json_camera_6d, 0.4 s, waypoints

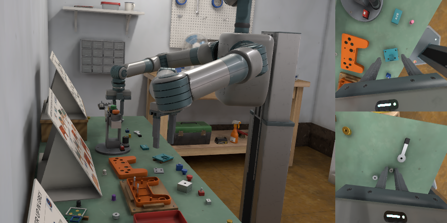R -267 49 1890, -6 97 22, 96 -1 29, 23. L -16 123 1385, -6 97 23, 66 -13 74, 74. Base. Camera 503, 6 -97 -22
{"right": {"position": [-0.267, 0.049, 1.890], "rotation": [-0.283, -0.228, 0.932, 0.957, -0.008, 0.289], "gripper": 0.023}, "left": {"position": [-0.016, 0.123, 1.385], "rotation": [-0.748, -0.191, 0.636, 0.661, -0.133, 0.738], "gripper": 0.074}, "base": [0.000, 0.000, 0.000]}

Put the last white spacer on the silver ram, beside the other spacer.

{"right": {"position": [-0.267, 0.049, 1.891], "rotation": [-0.282, -0.236, 0.930, 0.957, -0.008, 0.289], "gripper": 0.000}, "left": {"position": [-0.016, 0.122, 1.385], "rotation": [-0.748, -0.191, 0.636, 0.661, -0.134, 0.738], "gripper": 0.074}, "base": [0.000, 0.000, 0.000]}
